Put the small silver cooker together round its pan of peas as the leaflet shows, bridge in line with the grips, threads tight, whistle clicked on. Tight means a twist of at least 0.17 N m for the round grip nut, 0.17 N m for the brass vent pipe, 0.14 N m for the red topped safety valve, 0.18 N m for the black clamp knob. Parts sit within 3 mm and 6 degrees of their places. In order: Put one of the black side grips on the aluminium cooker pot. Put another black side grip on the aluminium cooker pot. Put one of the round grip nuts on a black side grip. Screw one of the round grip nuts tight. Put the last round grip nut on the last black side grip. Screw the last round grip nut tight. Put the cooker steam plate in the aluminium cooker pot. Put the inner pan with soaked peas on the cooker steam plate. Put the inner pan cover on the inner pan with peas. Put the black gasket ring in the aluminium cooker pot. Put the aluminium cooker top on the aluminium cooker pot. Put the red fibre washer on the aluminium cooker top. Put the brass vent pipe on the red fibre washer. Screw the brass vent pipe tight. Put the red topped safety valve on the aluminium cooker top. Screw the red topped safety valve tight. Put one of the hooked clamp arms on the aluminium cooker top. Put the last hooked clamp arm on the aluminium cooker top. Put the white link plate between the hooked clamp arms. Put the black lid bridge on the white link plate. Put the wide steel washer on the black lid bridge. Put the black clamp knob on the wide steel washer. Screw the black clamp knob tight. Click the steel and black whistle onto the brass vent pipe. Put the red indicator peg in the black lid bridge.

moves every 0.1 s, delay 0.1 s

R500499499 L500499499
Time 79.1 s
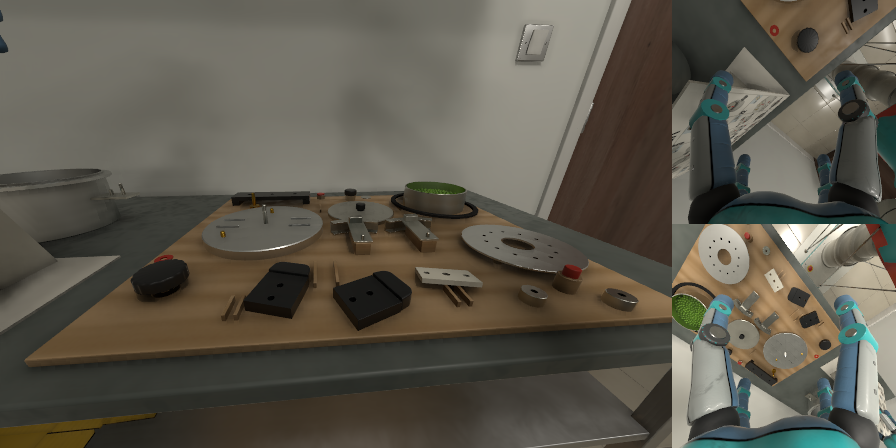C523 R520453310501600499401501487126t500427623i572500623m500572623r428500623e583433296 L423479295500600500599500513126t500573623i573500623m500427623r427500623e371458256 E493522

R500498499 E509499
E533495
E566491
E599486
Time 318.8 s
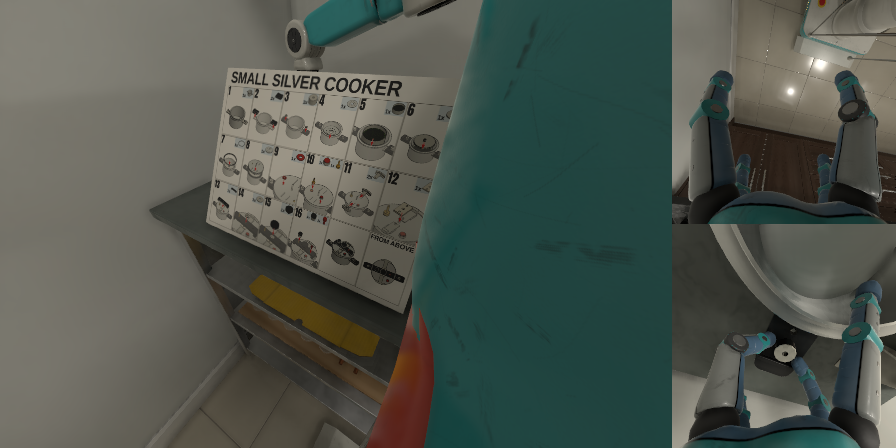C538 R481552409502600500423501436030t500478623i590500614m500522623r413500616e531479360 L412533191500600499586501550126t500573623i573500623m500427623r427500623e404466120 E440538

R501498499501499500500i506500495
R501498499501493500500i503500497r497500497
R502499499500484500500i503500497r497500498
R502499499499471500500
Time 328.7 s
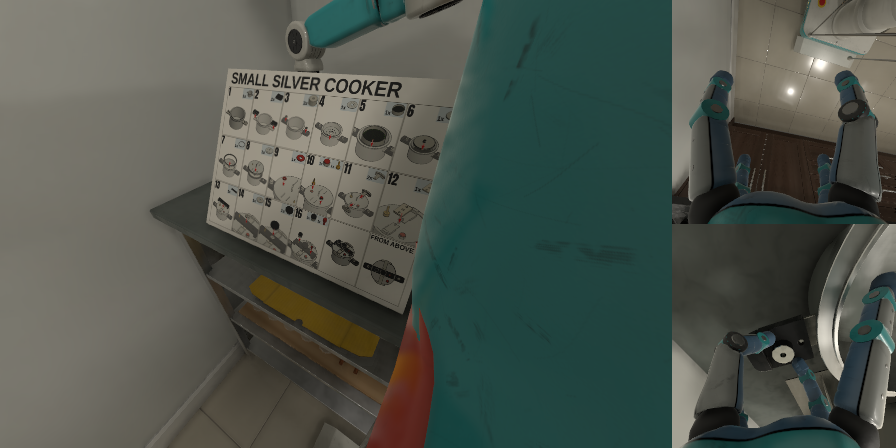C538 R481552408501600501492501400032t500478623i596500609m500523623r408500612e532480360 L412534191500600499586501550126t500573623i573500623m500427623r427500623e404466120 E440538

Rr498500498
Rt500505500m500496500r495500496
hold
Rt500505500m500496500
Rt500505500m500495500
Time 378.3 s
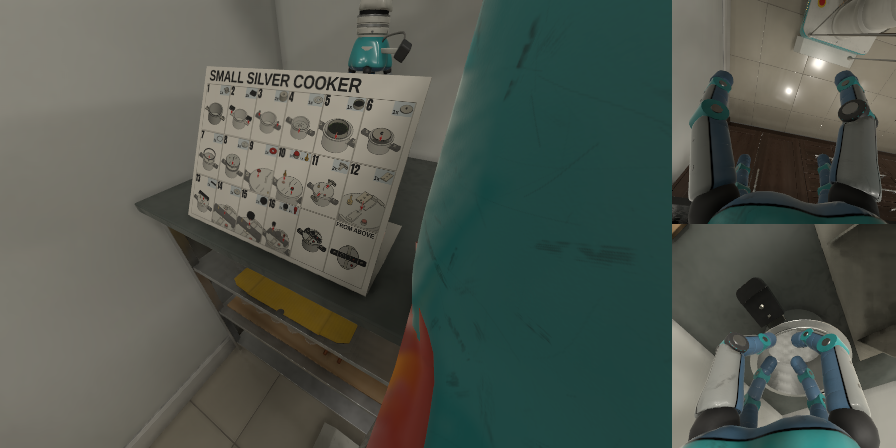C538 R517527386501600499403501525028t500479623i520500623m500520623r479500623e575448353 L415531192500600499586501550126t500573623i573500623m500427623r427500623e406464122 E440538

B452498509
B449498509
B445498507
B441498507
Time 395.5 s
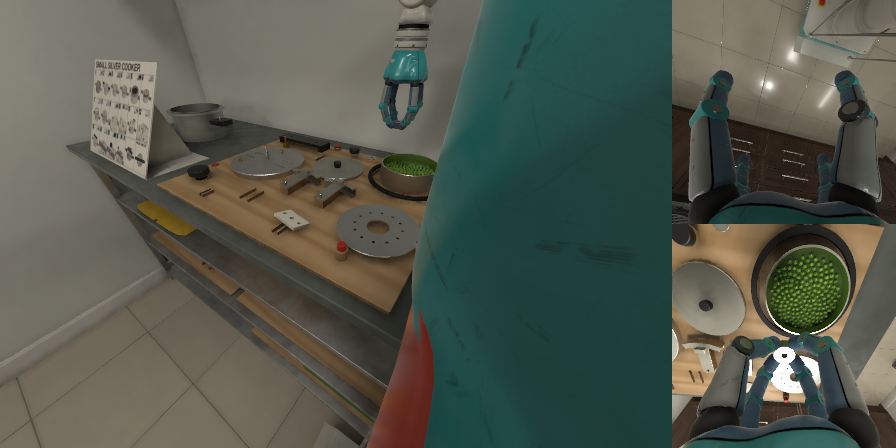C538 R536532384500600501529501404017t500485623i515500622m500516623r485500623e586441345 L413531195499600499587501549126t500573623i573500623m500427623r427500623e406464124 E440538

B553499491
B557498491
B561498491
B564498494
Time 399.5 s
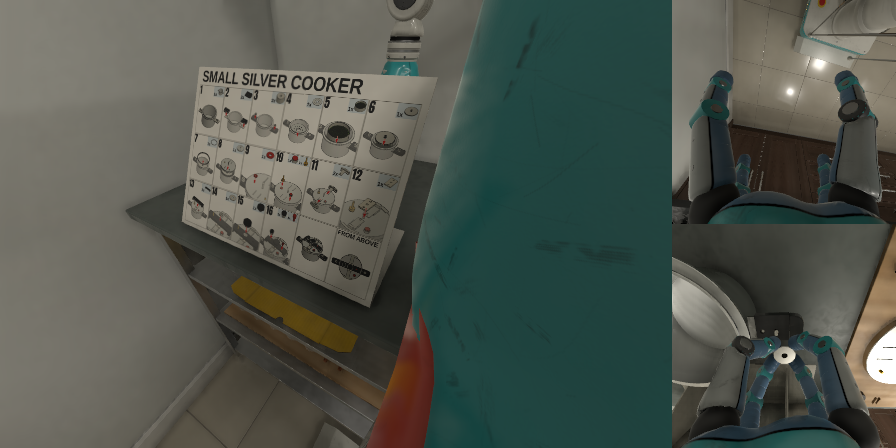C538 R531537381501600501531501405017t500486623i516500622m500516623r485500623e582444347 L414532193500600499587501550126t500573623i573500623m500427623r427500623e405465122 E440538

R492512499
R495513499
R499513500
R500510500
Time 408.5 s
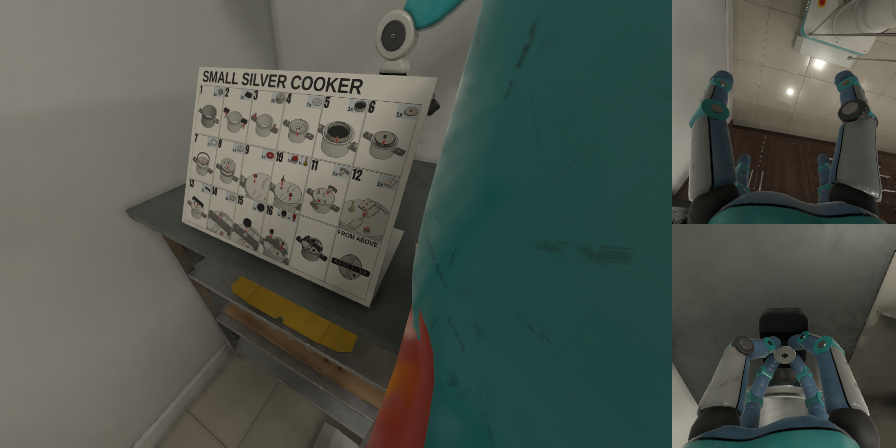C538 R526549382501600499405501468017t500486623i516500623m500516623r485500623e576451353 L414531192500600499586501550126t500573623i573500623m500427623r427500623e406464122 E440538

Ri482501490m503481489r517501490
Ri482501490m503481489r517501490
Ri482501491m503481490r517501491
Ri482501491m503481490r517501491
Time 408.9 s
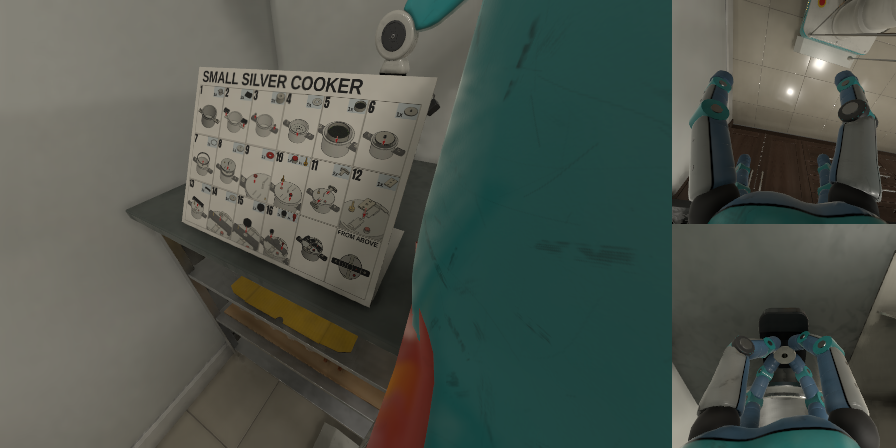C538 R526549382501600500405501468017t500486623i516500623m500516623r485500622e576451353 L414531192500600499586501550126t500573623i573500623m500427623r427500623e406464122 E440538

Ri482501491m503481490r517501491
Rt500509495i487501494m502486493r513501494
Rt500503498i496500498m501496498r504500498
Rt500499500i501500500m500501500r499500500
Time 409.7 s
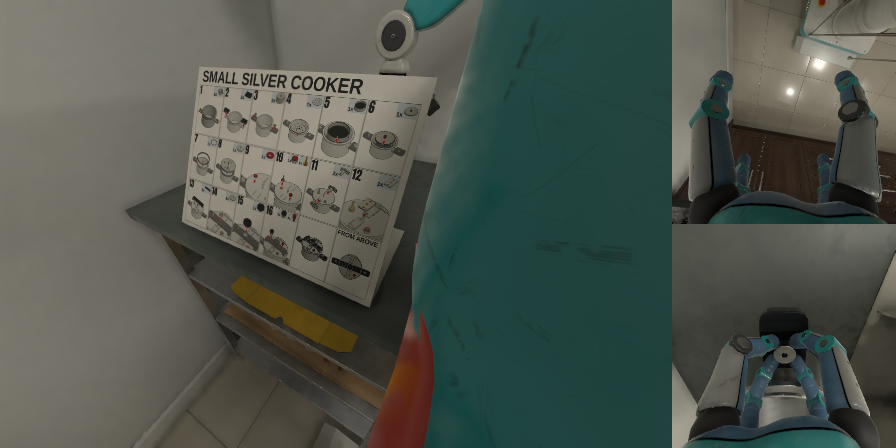C538 R527550381501600500405501468023t500483623i518500623m500518623r483500623e577452352 L413532193500600499587501550126t500573623i573500623m500427623r427500623e405465122 E440538

Rt500499500
Rt500499500r499500500
Rt500499500r499500500
Rt500499500
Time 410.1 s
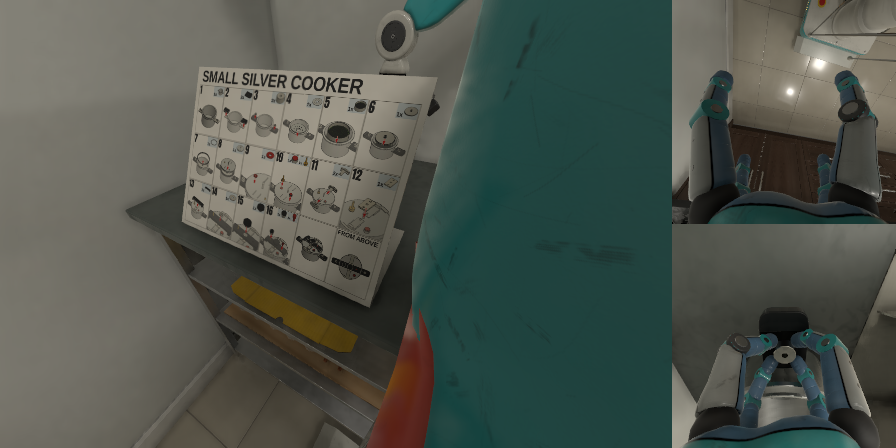C538 R527550381501600500405501468026t500481623i520500623m500520623r481500623e577452352 L413532193500600499587501550126t500573623i573500623m500427623r427500623e405465122 E440538

Rr499500500
hold
hold
R500495500
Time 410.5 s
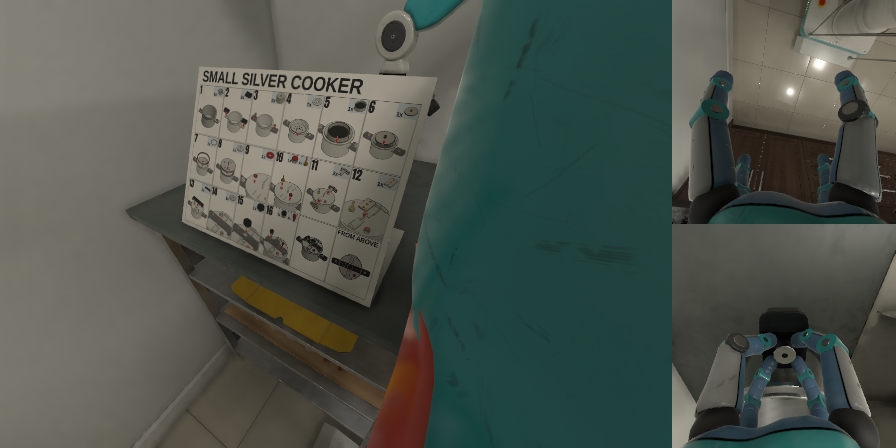C538 R527550381501600500405501468027t500480623i520500623m500520623r480500623e577452352 L413532193500600499587501550126t500573623i573500623m500427623r427500623e405465122 E440538

R501492500
R501488500500499500500
R501486500500497500500
R501487500500491500500
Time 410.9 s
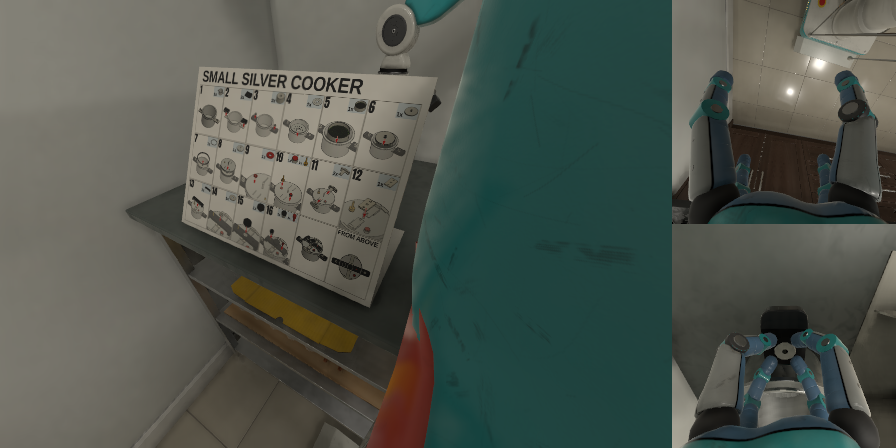C538 R527547381501600500405501468027t500480623i520500623m500520623r480500623e578451351 L413532193500600499587501550126t500573623i573500623m500427623r427500623e405465122 E440538

R501491500500485500500
R501493500500482500500
R500494500500481500500
R500494499500481500500
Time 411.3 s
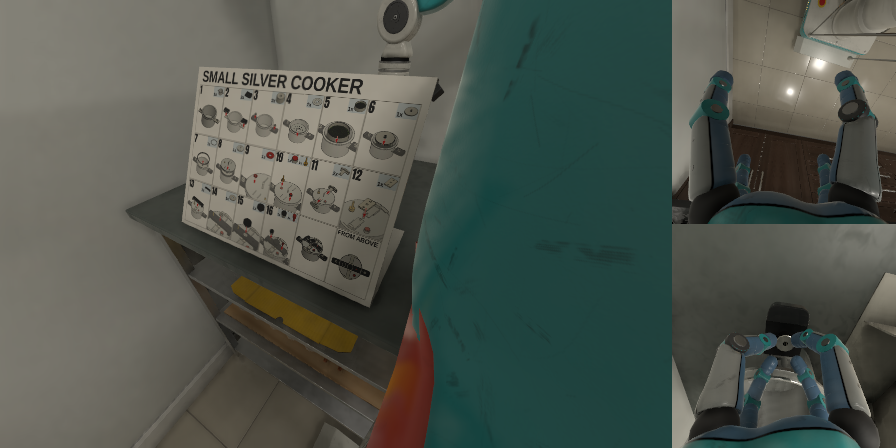C538 R528543381501600500415501447027t500480623i520500623m500520623r480500623e579449350 L413532193500600499587501550126t500573623i573500623m500427623r427500623e405465122 E440538

R500494499500482500500
R501494500500482500500
R501495500500482500500
R501496500500482500500
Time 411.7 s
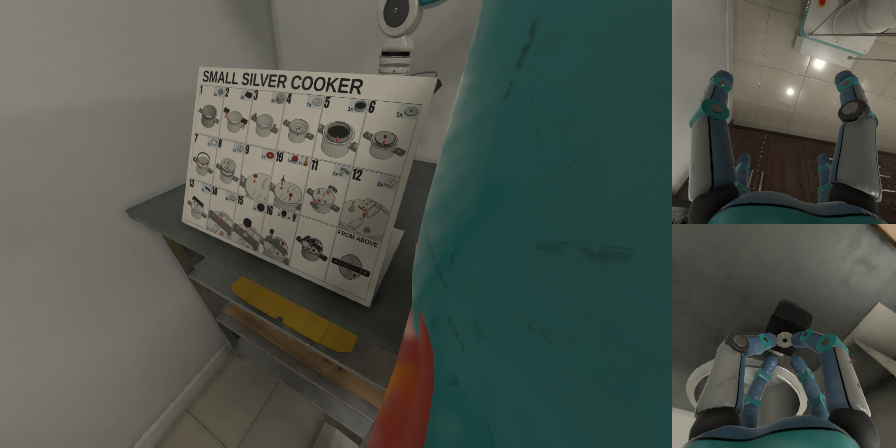C538 R527542381501600500431501428027t500480623i520500623m500520623r480500623e579448350 L413532193500600499587501550126t500573623i573500623m500427623r427500623e405465122 E440538

R501497499500482500500
R501497500500482500500
R501498500500482500500
R501498500500482500500
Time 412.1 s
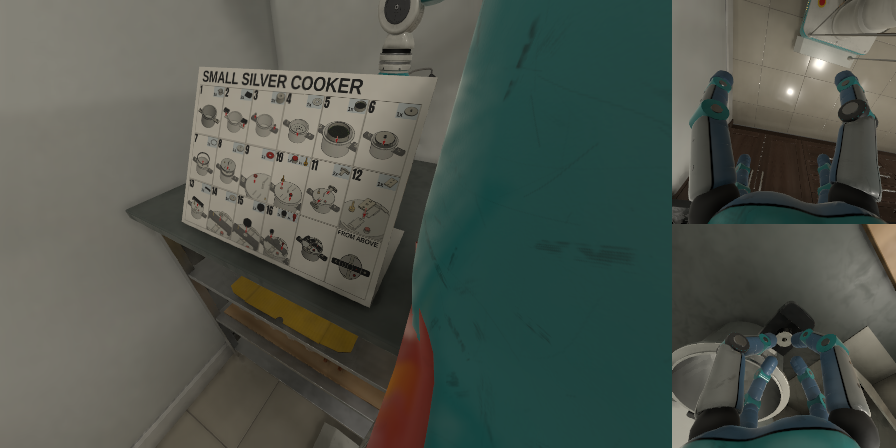C538 R528541381501600501453501412027t500480623i520500623m500520623r480500623e579447349 L413532193500600499587501550126t500573623i573500623m500427623r427500623e405465122 E440538

R500498499500481500500
R500498500500481500500
R501498500500483500500
R501499500500487500500
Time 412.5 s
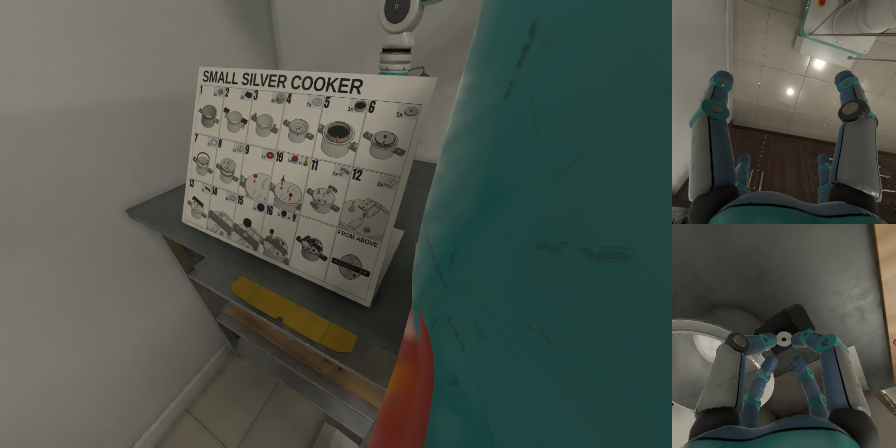C538 R528541381501600501480501402027t500480623i520500623m500520623r480500623e579447349 L413532193500600499587501550126t500573623i573500623m500427623r427500623e405465122 E440538

R500499500500490500500
R500498500
hold
hold
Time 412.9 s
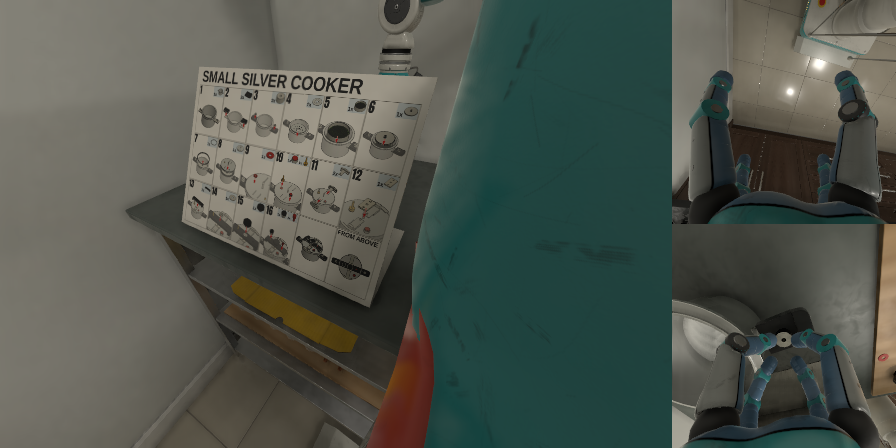C538 R528541381501600501495501400027t500480623i520500623m500520623r480500623e579447349 L413532193500600499587501550126t500573623i573500623m500427623r427500623e405465122 E440538

hold
Rt500496502i506500502m500504502r495500502
Rt500483505i523500505m500517505r478500505
Rt500467504i545500502m500536504r455500502
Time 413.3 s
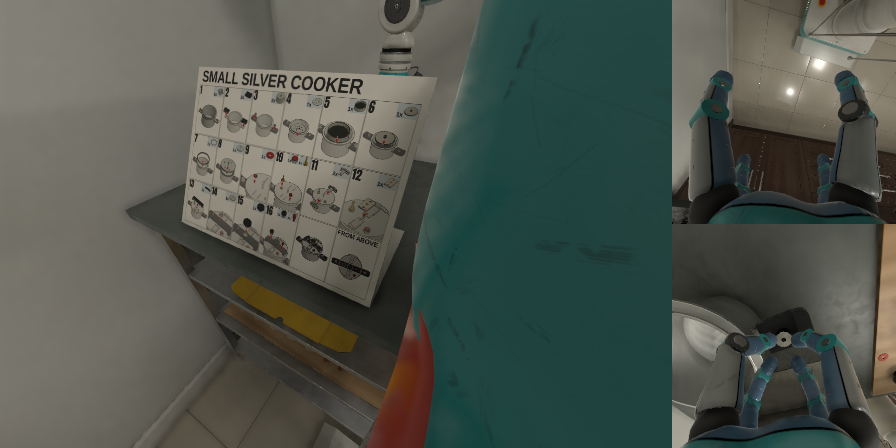C538 R528541381501600501495501400028t500480623i520500623m500520623r479500623e579447349 L413532193500600499587501550126t500573623i573500623m500427623r427500623e405465122 E440538

Rt500459500i560500491m500545499r439500491
Rt500464496i551500486m500538496r449500486
Rt500477495m500523495
Rt500489497i514500491r485500491
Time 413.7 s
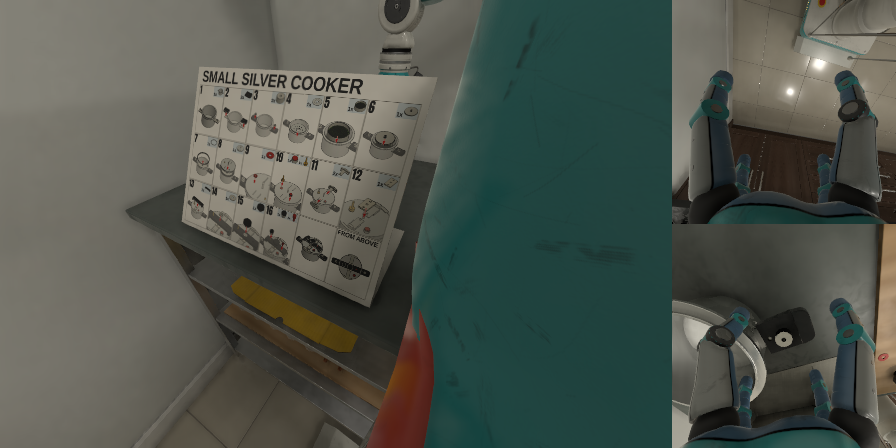C538 R528541381501600501495501400111t500438626i576500622m500562626r423500622e579447349 L413532193500600499587501550126t500573623i573500623m500427623r427500623e405465122 E440538

Ri507500495r490500493
Ri506500495r492500494
Rt500501500i507500494
Rt500510500m500491500
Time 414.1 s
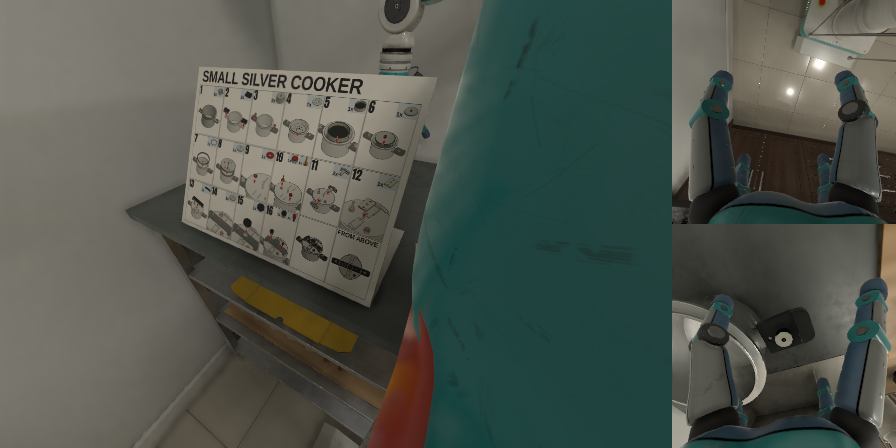C538 R528541381501600501495501400126t500427623i592500612m500572623r407500611e579447349 L413532193500600499587501550126t500573623i573500623m500427623r427500623e405465122 E440538

Rt500512500i503500497m500488500
Rt500511500
Rt500508499m500490499
Rt500506500m500490500
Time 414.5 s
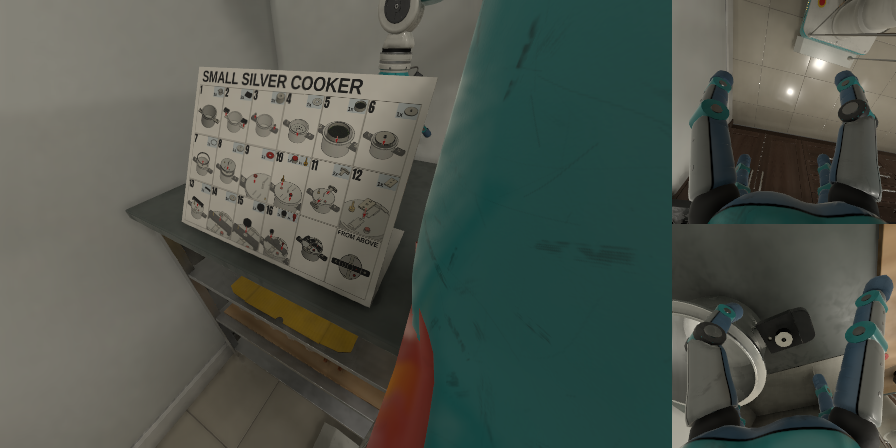C538 R528541381501600501495501400109t500439623i593500611m500561624r404500609e579447349 L413532193500600499587501550126t500573623i573500623m500427623r427500623e405465122 E440538

Rt500505500m500489500
Rt500506500m500488500
Rt500507500m500489500
Rt500507500m500489500
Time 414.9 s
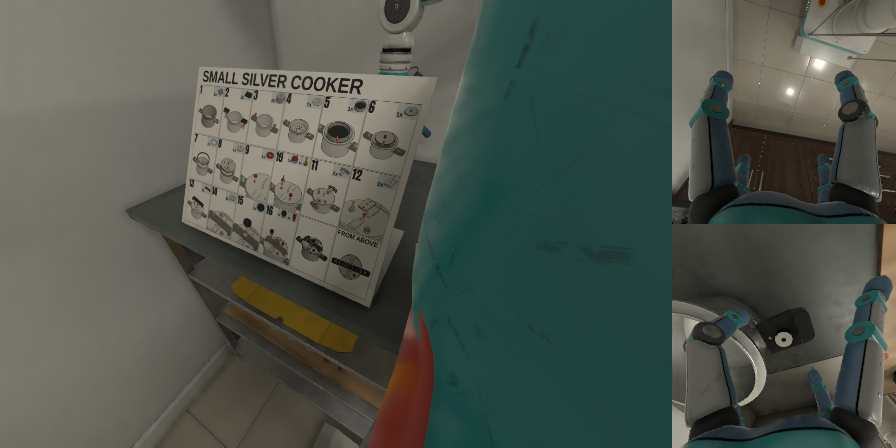C538 R528541381501600501495501400091t500446623i593500611m500550623r404500609e579447349 L413532193500600499587501550126t500573623i573500623m500427623r427500623e405465122 E440538

Rt500507500m500488500
Rt500507500m500488500
Rt500508500m500488500
Rt500510500m500487500
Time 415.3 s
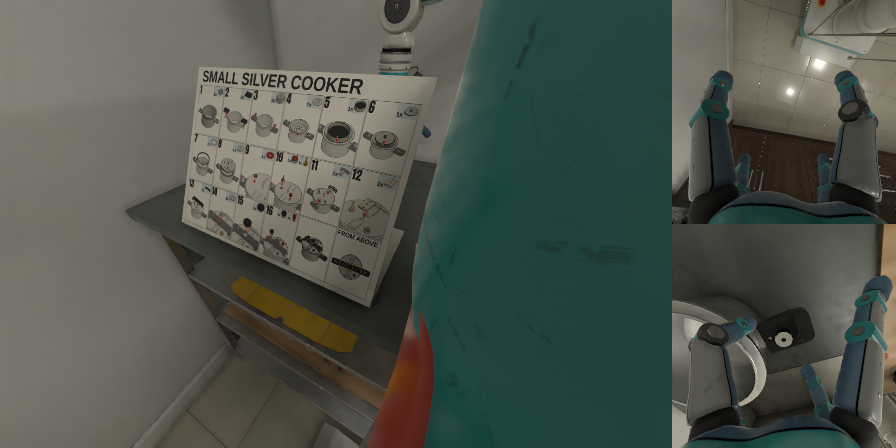C538 R528541381501600501495501400069t500455623i593500611m500536624r404500609e579447349 L413532193500600499587501550126t500573623i573500623m500427623r427500623e405465122 E440538

Rt500512500m500489500
Rt500512500m500494500
Rt500512500m500496500
Rt500503500m500496499
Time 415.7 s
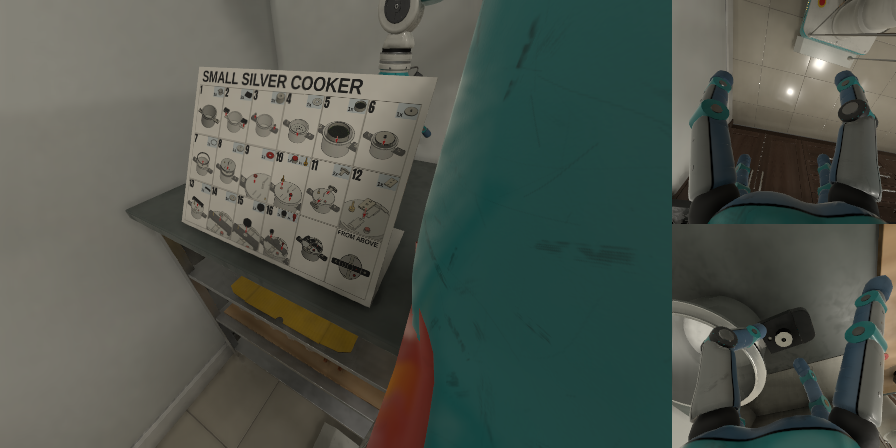C538 R528541381501600501495501400043t500468623i593500611m500524624r404500609e579447349 L413532193500600499587501550126t500573623i573500623m500427623r427500623e405465122 E440538

Rt500504498i502500498m500490496r502500501
Rt500505500i503500497m500499500r500500499
Rt500505499i503500498m500495499r501500500
Rt500508497i501500499m500491496r502500502
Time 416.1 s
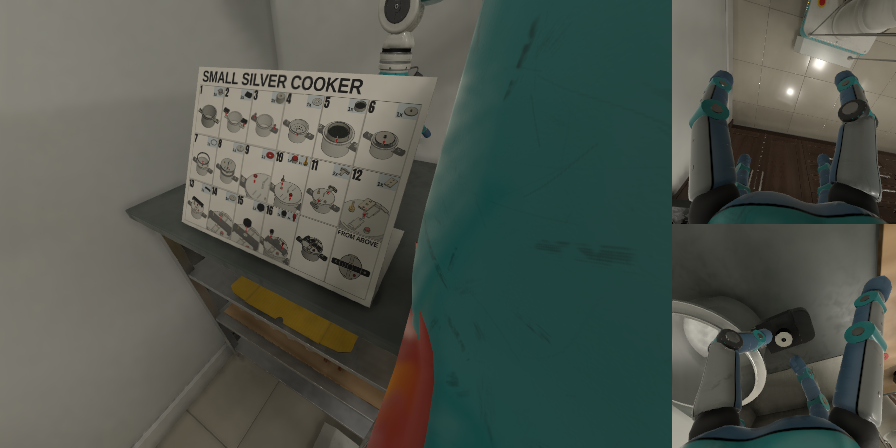C538 R528541381501600501495501400030t500475622i593500612m500518622r406500610e579447349 L413532193500600499587501550126t500573623i573500623m500427623r427500623e405465122 E440538

Rt500502501i503500497m500503501r498500499
Rt500500501r498500499
hold
hold
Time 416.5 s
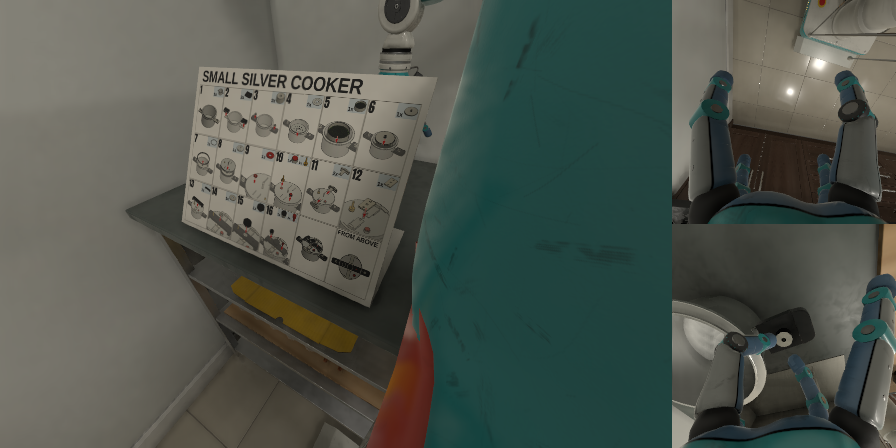C538 R528541381501600501495501400025t500479623i595500610m500518622r404500609e579447349 L413532193500600499587501550126t500573623i573500623m500427623r427500623e405465122 E440538

hold
R500501499500499500500
R500503499
R500504499
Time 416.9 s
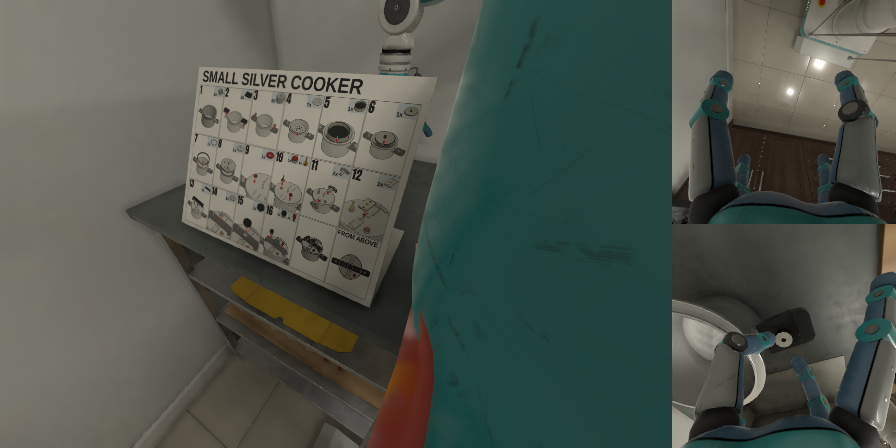C538 R528541381501600501495501400030t500478623i596500608m500521623r403500608e579447349 L413532193500600499587501550126t500573623i573500623m500427623r427500623e405465122 E440538

R500504499500499501500
R500504499
R499504499
R499505499
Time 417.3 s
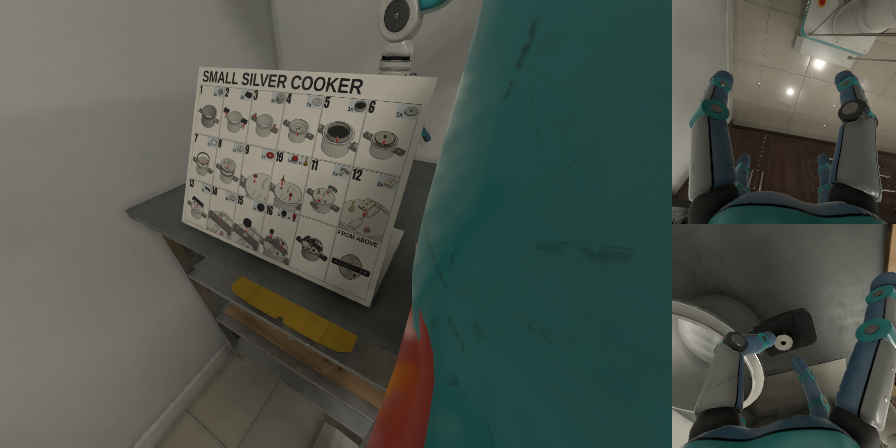C538 R528544381500600501496501400030t500478623i596500608m500521623r403500608e579448350 L413532193500600499587501550126t500573623i573500623m500427623r427500623e405465122 E440538

R500504500500499500500
R501504500
R500504500
R500504500
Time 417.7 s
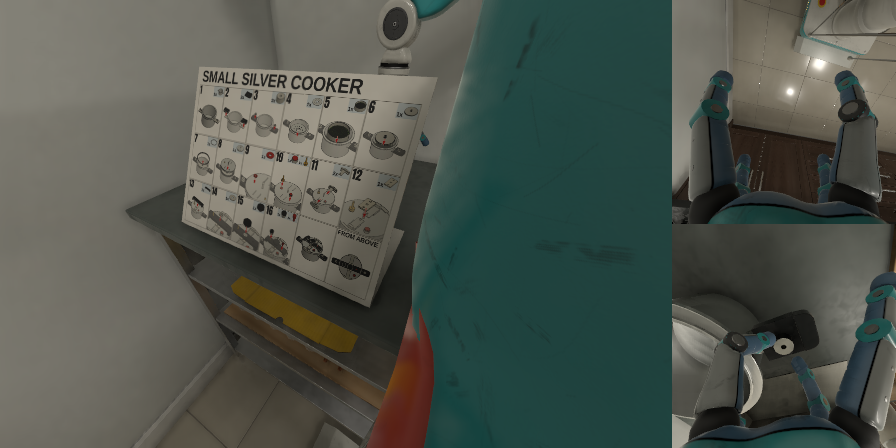C538 R528546381500600501497501400030t500478623i596500608m500521623r403500608e578450351 L413532193500600499587501550126t500573623i573500623m500427623r427500623e405465122 E440538

R500504500
R500504500
R501503500
R501502500
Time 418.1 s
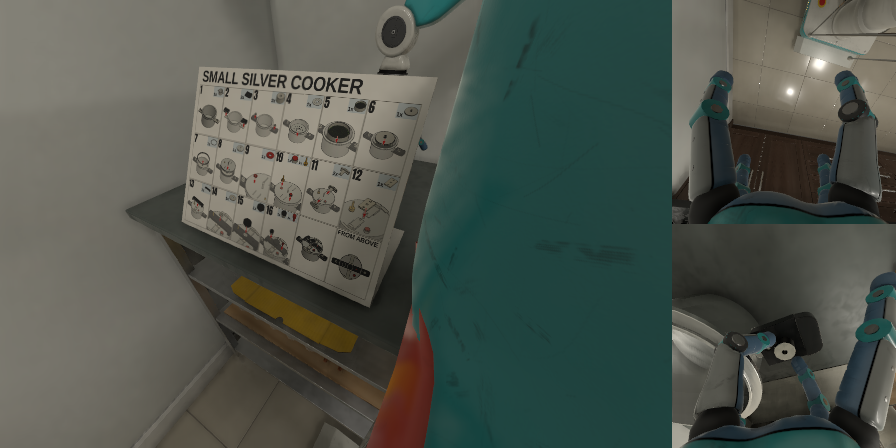C538 R527549381500600501497501400030t500478623i596500608m500521623r403500608e577452352 L413532193500600499587501550126t500573623i573500623m500427623r427500623e405465122 E440538

hold
R500499499
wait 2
Rt500503500m500496500
Rt500505500m500495500
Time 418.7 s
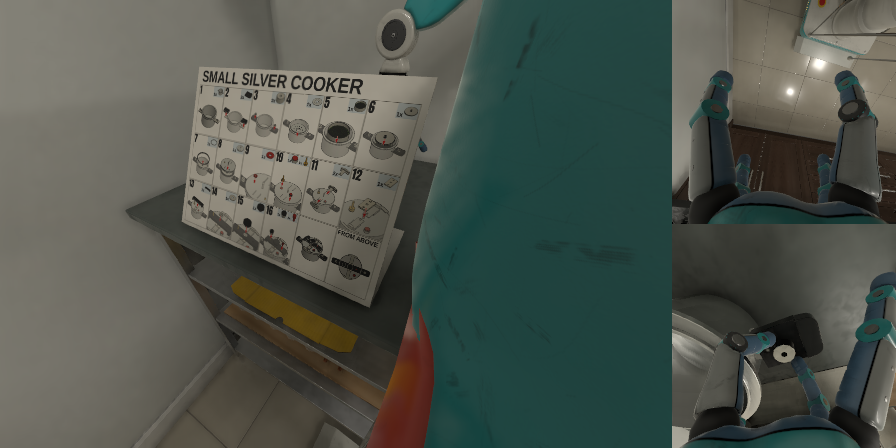C538 R527550381500600501497501400030t500478623i596500608m500521623r403500608e577452352 L413532193500600499587501550126t500573623i573500623m500427623r427500623e405465122 E440538

Rm500495500
Rt500505500m500494500
Rt500505500m500494500
Rt500502499m500496498
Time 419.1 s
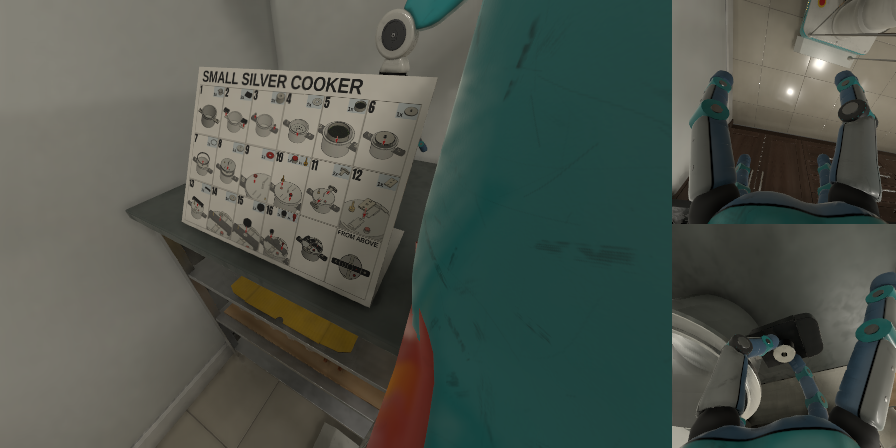C538 R527549381500600501497501400020t500484624i596500608m500517625r403500608e577452352 L413532192500600499587501550126t500573623i573500623m500427623r427500623e405465122 E440538

Rt500506497i498500502m500490495r502500502
Rt500510494i495500504m500484490r505500504
Rt500511494m500483490r506500505
Rt500512494i495500504m500483491r505500504
Ri495500504r505500504
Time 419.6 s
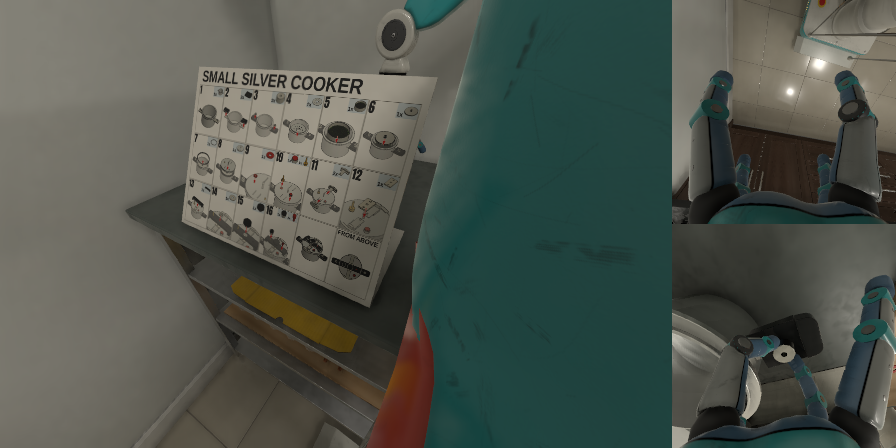C538 R527550381500600501497501400018t500484623i592500611m500515623r407500612e577452352 L413532193500600499587501550126t500573623i573500623m500427623r427500623e405465122 E440538

Ri495500504r505500504
R500498500500502500500i494500504r506500504
R500498500500515500500i494500504r506500504
R500498500500530500500i494500504r503500502
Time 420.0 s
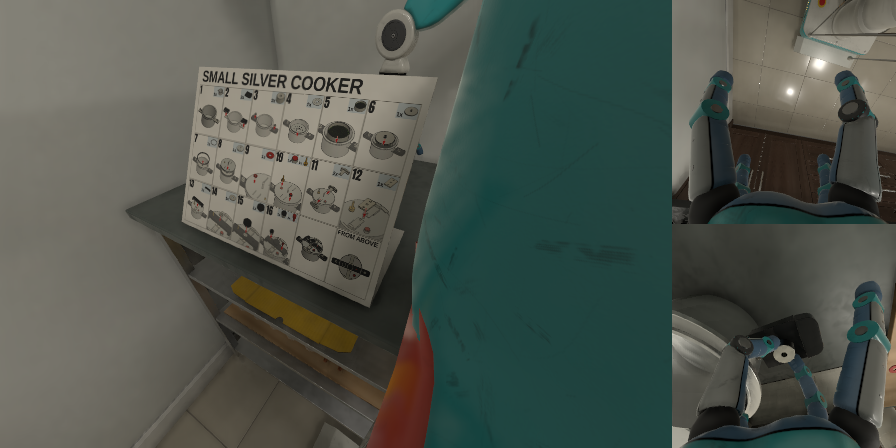C538 R527550381500600501496501400018t500485623i587500616m500515623r413500616e577452352 L413532193500600499587501550126t500573623i573500623m500427623r427500623e405465122 E440538

R500498500500537500500i494500503r504500502
R500498500500538500500i495500503
R500498500500539500500
R500498499500537500500i496500502r504500502
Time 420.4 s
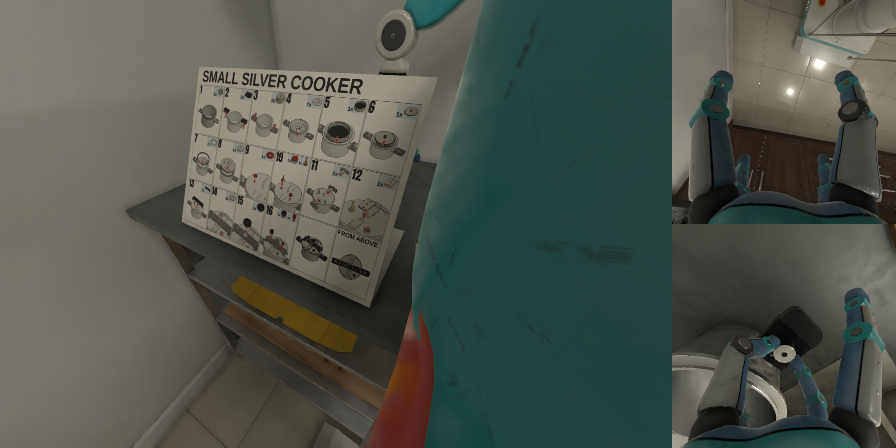C538 R527550381501600500449501414018t500485623i580500620m500515623r418500619e577452352 L413532193500600499587501550126t500573623i573500623m500427623r427500623e405465122 E440538

R500498499500524500500
R500498499500509500500
Rr503500501
hold
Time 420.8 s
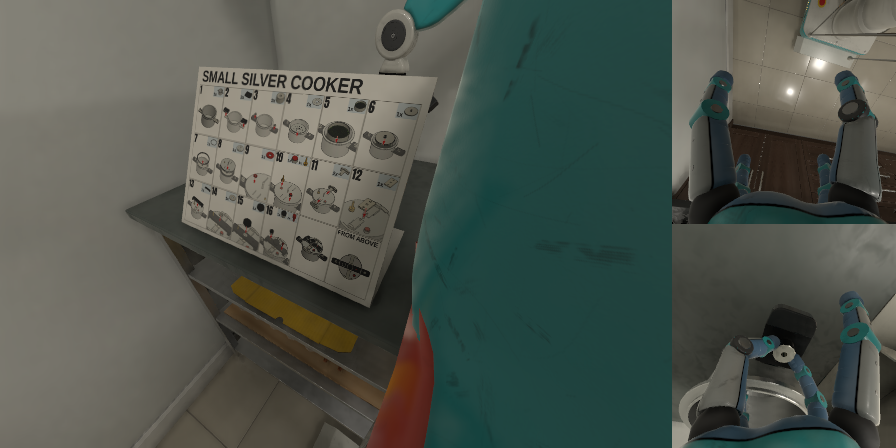C538 R527550381501600500422501438018t500484623i577500622m500515623r421500621e577452352 L413532192500600499587501550126t500573623i573500623m500427623r427500623e405465122 E440538

Rt500509496i499500500m500487494
Rt500504499m500495498r499500500
Rt500499500i501500500m500501500r498500499
Rt500498500i501500500m500502500
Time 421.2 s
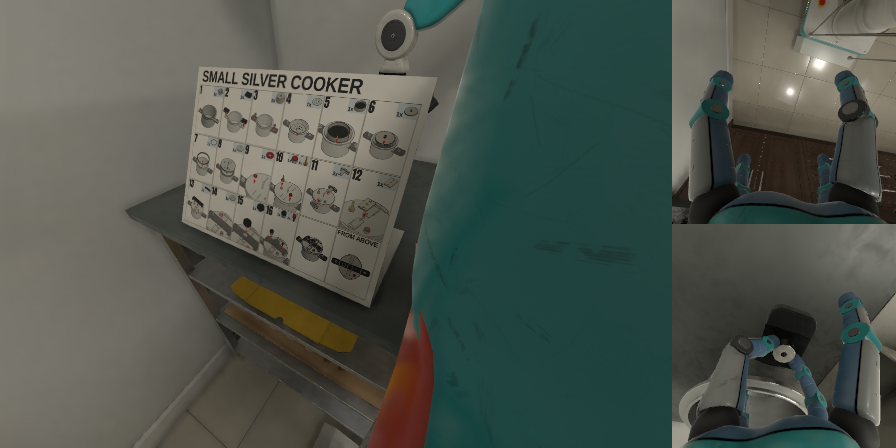C538 R527550381501600500422501438019t500483623i575500622m500515623r423500621e577452352 L413532192500600499587501550126t500573623i573500623m500427623r427500623e405465122 E440538

R501498500t500497499m500503500r499500500
Rt500497500m500504500
Rt500498500
Rt500499500i508500496m500503500r493500496
R501498500500499500500i512500493r488500492
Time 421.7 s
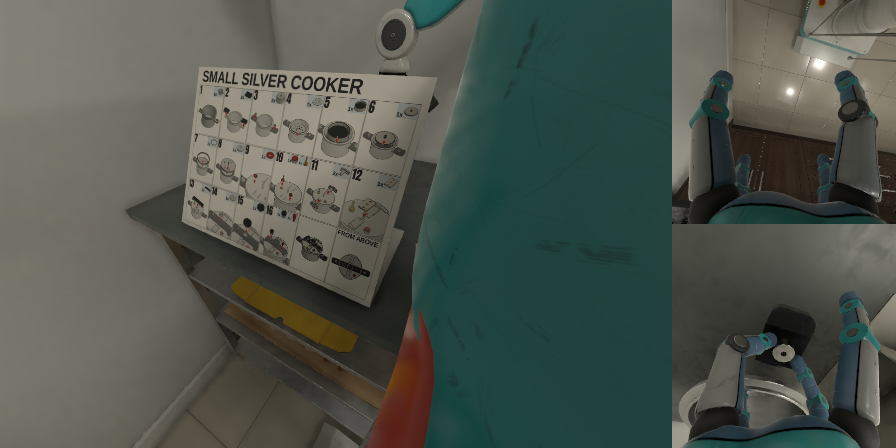C538 R527550381501600500422501438027t500480623i577500622m500519623r421500621e577452352 L413532193500600499587501550126t500573623i573500623m500427623r427500623e405465122 E440538

R501498500500493500500i511500493r487500491
R502498500500485500500t500499500i509500494r489500492
R501498500500471500500i508500493r493500494
R500497500500458500500i508500494r495500496
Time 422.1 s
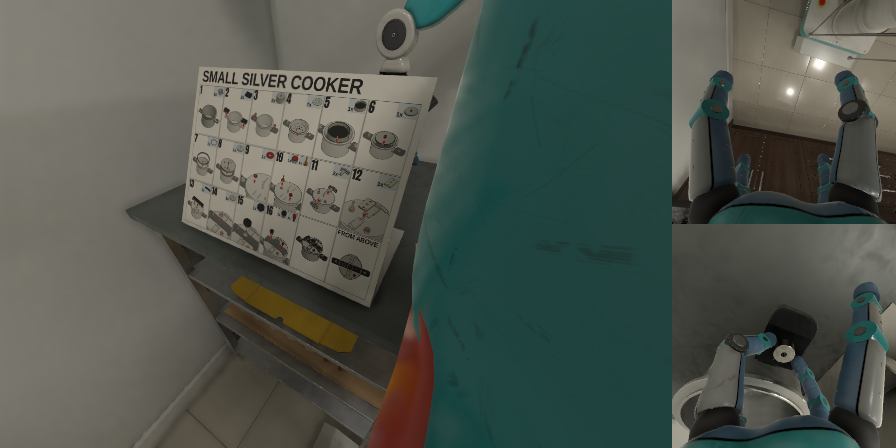C538 R527549381501600500429501429028t500479623i588500615m500521623r409500613e577452352 L413532193500600499587501550126t500573623i573500623m500427623r427500623e405465122 E440538

R500498499500452500500
R500498500500454500500
R500498500500470500500i503500497
R501499500500489500500
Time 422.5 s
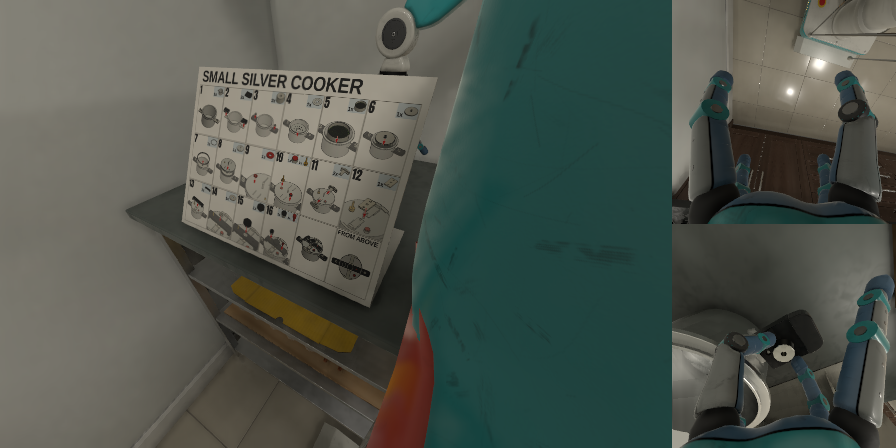C538 R527549381501600501487501401029t500479623i594500610m500521623r404500608e577452352 L413532193500600499587501550126t500573623i573500623m500427623r427500623e405465122 E440538

R501499499i502500498
Ri503500497
Rt500503500i502500498m500496500
Rt500505500m500495500
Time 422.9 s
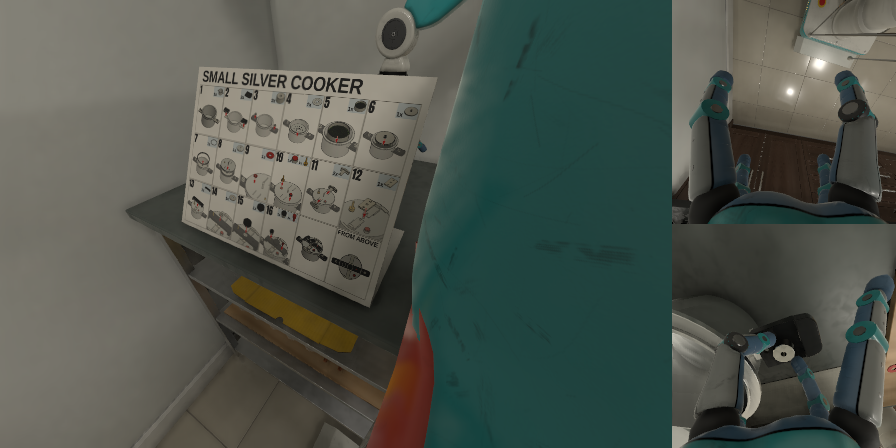C538 R528549381501600501497501400029t500479623i594500611m500521623r404500609e577452352 L413532193500600499587501550126t500573623i573500623m500427623r427500623e405465122 E440538

Rt500505500m500495500
R500499500t500505500m500494500
Rt500505500i503500497m500494500
Rt500502499m500495498
Rt500506496i501500499m500489494r502500502
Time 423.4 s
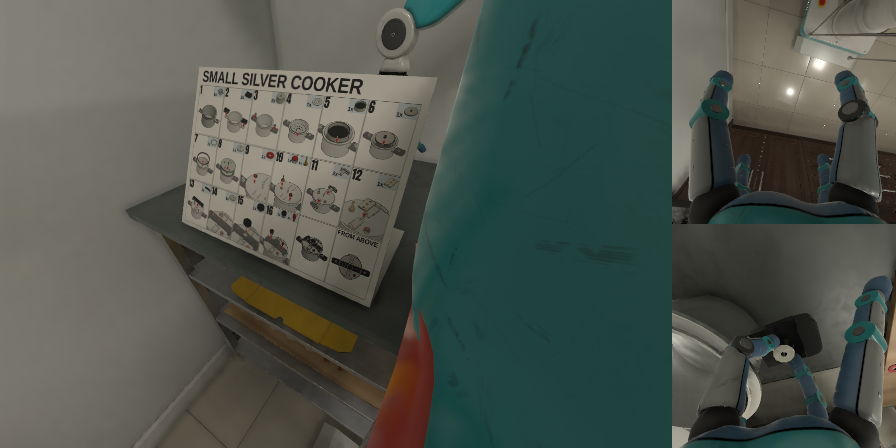C538 R528549381501600501497501400019t500484624i593500611m500516625r404500609e577452352 L413532192500600499587501550126t500573623i573500623m500427623r427500623e405465122 E440538

Rt500511494i498500501m500483490r505500504
Rt500511494i496500503m500483490r507500505
Rt500512495i495500503m500483491r506500505
R501498500t500511494i497500502r505500504
Ri499500501r506500504
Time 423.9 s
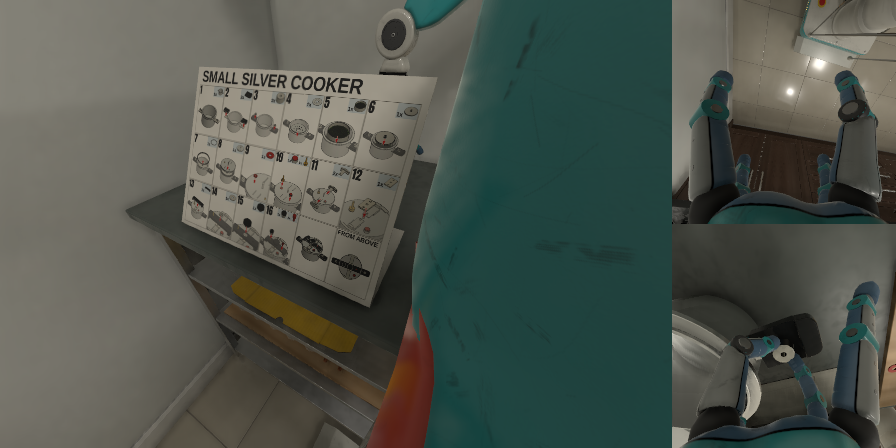C538 R528549381501600501497501400017t500485623i587500616m500515623r410500613e577452352 L413532193500600499587501550126t500573623i573500623m500427623r427500623e405465122 E440538

R501498500500502500500
R500498500500515500500i501500499r504500503
R500498499500529500500r505500503
R500498499500537500500
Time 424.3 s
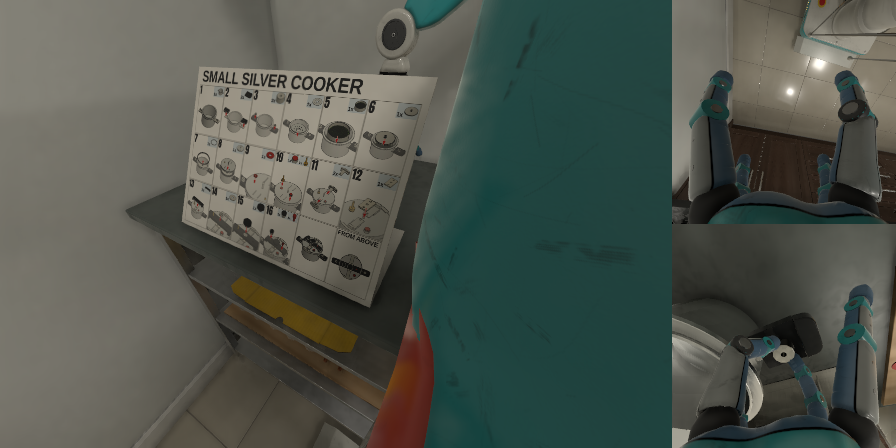C538 R528549381501600500488501401017t500485623i585500618m500515623r415500617e577452352 L413532193500600499587501550126t500573623i573500623m500427623r427500623e405465122 E440538

R500498500500539500500i498500501r502500501
R501498500500539500500i496500502r501500501
R501498500500536500500r502500501
R501498500500524500500t500511495i496500502r501500500
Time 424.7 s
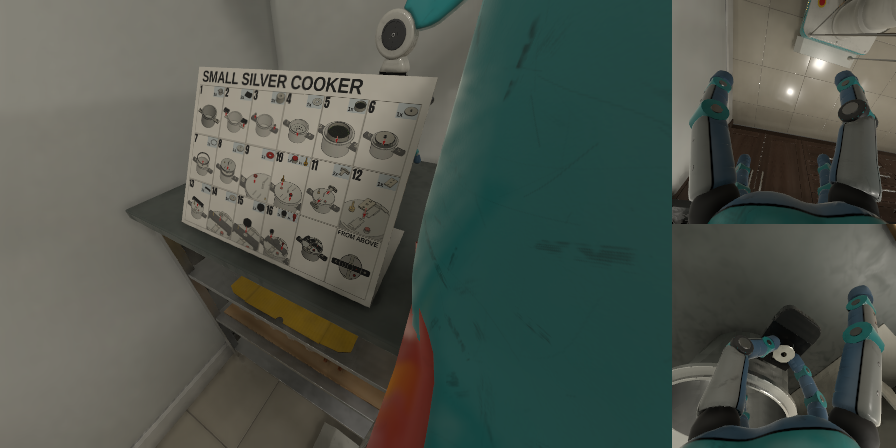C538 R527549381501600500436501423017t500485623i583500619m500515623r419500620e577452352 L413532192500600499587501550126t500573623i573500623m500427623r427500623e405465122 E440538

Ri496500502r498500499
Rr500500499
hold
Rt500509496i498500501m500486493r501500500
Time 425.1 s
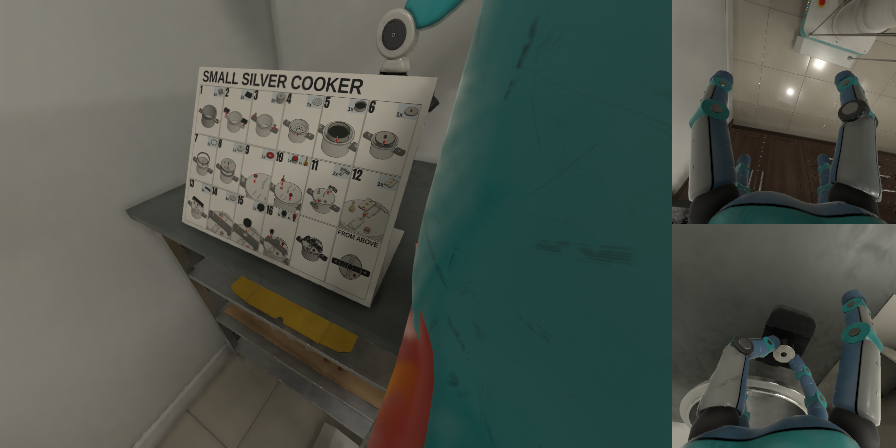C538 R527549381501600500421501438017t500485623i578500621m500515623r418500619e577452352 L413532193500600499587501550126t500573623i573500623m500427623r427500623e405465122 E440538

Rt500503499i500500499m500494498r498500499
Rt500499500i501500499m500501500r500500501
Rt500498500i502500499m500502500r500500501
Rt500497499m500503499r499500500
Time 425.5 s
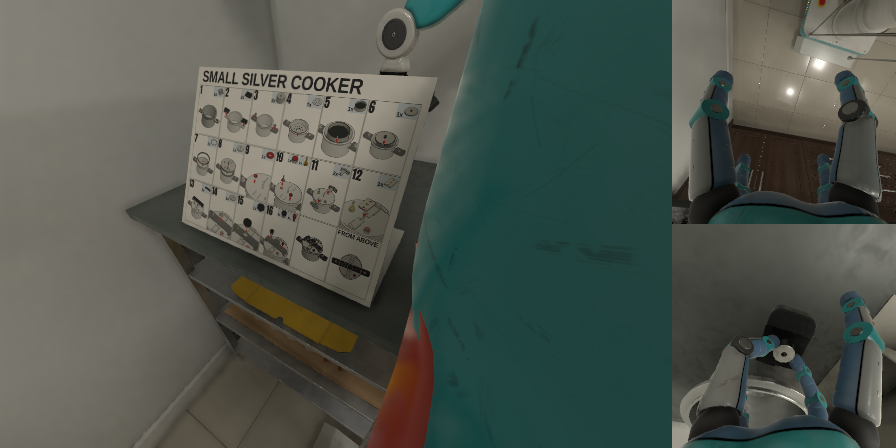C538 R527549381501600500422501438020t500484623i577500621m500517624r419500620e577452352 L413532193500600499587501550126t500573623i573500623m500427623r427500623e405465122 E440538

Rt500496499m500503499
Rt500497500m500503500
Ri503500499m500503500r498500498
Ri509500494r493500495
R500498499500493500500t500499500i511500493m500501500
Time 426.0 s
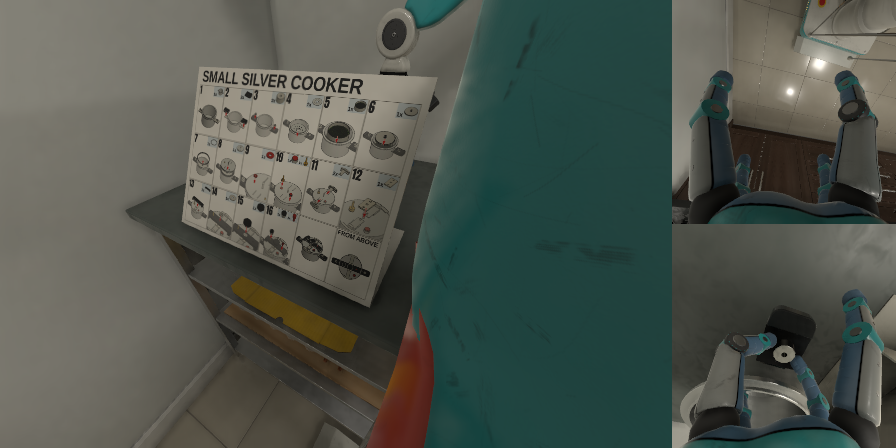C538 R527549381501600500422501438028t500480623i580500620m500520623r418500619e577452352 L413532193500600499587501550126t500573623i573500623m500427623r427500623e405465122 E440538

R500498500500484500500i511500493r488500491
R501499500500471500500i509500494
R501499500500459500500i507500495
R500499499500453500500r496500497
